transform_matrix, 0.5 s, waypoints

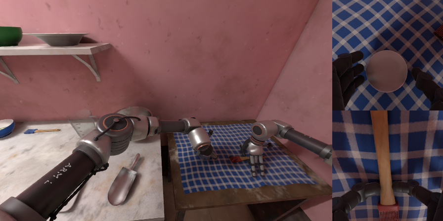R 519 -502 3, -1 0 -100, -100 0 1, 16, tips 0 -19 129, 23 97 134, 0 14 130, -23 97 134. L 555 -270 45, 34 -40 -85, -76 -65 0, 79, tips 0 49 145, 23 -47 147, 0 -47 147, -23 -47 147. Base. Head -5 34. Camera 138 -7 621, 83 -7 -55, -8 -100 0
right matrix: -0.003 -1.000 -0.011 0.519 -1.000 0.003 -0.002 -0.502 0.002 0.011 -1.000 0.003; gripper: 0.016; thumb: 0.000 -0.019 0.129; index: 0.023 0.097 0.134; middle: 0.000 0.014 0.130; ring: -0.023 0.097 0.134
left matrix: 0.548 -0.764 0.341 0.555 -0.648 -0.645 -0.405 -0.270 0.529 0.001 -0.848 0.045; gripper: 0.079; thumb: 0.000 0.049 0.145; index: 0.023 -0.047 0.147; middle: 0.000 -0.047 0.147; ring: -0.023 -0.047 0.147
base: 0.000 0.000 0.000
head: -0.080 0.585

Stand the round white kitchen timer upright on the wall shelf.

right matrix: -0.004 -1.000 0.002 0.520 -1.000 0.004 -0.002 -0.502 0.002 -0.002 -1.000 0.001; gripper: 0.001; thumb: 0.000 -0.016 0.127; index: 0.023 0.088 0.140; middle: 0.000 0.008 0.127; ring: -0.023 0.089 0.140
left matrix: 0.548 -0.764 0.341 0.556 -0.648 -0.645 -0.405 -0.270 0.529 0.001 -0.849 0.030; gripper: 0.063; thumb: 0.000 0.042 0.145; index: 0.023 -0.037 0.147; middle: 0.000 -0.037 0.147; ring: -0.023 -0.037 0.147
